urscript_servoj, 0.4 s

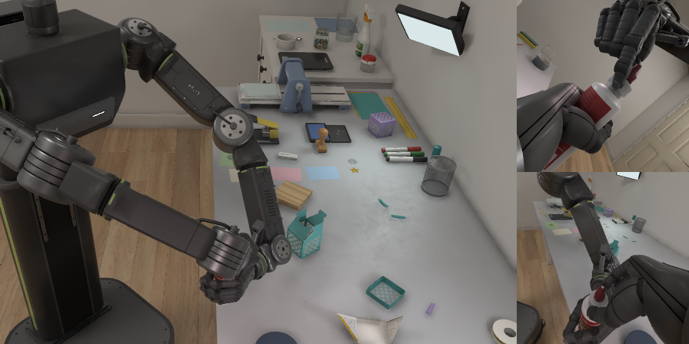R joints 93 1 -132 41 -5 71 116, 542 32 945, -47 4 -88, 8 100 0, 12, tips 14 22 104, 14 55 105, 5 38 52, -8 35 47, -19 35 42. L joints 64 15 -122 41 -140 -75 -52, 517 -5 893, -57 -81 10, -82 56 -10, 0, tips 13 -37 99, 17 -43 103, 4 -35 99, -9 -35 99, -23 -41 89. Torso joints 742. Camera 1042 -528 1685, -50 65 -57, 76 64 6
servoj([1.6175, 0.0162, -2.3057, 0.7085, -0.0941, 1.2454, 2.0314]) # right
rq_move(217) # right
set_thumb([0.014, 0.022, 0.104]) # right
set_index([0.014, 0.055, 0.105]) # right
set_middle([0.005, 0.038, 0.052]) # right
set_ring([-0.008, 0.035, 0.047]) # right
set_little([-0.019, 0.035, 0.042]) # right
servoj([1.1107, 0.2657, -2.1246, 0.7161, -2.4447, -1.3079, -0.9028]) # left
rq_move(255) # left
set_thumb([0.013, -0.037, 0.099]) # left
set_index([0.017, -0.043, 0.103]) # left
set_middle([0.004, -0.035, 0.099]) # left
set_ring([-0.009, -0.035, 0.099]) # left
set_little([-0.023, -0.041, 0.089]) # left
set_torso([0.742])

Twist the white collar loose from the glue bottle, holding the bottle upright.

servoj([1.6159, 0.0130, -2.3058, 0.6987, -0.0941, 1.2504, 2.0329]) # right
rq_move(215) # right
set_thumb([0.014, 0.021, 0.104]) # right
set_index([0.014, 0.056, 0.105]) # right
set_ring([-0.008, 0.034, 0.047]) # right
set_little([-0.018, 0.035, 0.043]) # right
servoj([1.1061, 0.2667, -2.1189, 0.7178, -2.4407, -1.3070, -0.9149]) # left
set_thumb([0.014, -0.063, 0.085]) # left
set_index([0.015, -0.023, 0.091]) # left
set_middle([0.004, -0.034, 0.099]) # left
set_little([-0.021, -0.039, 0.089]) # left
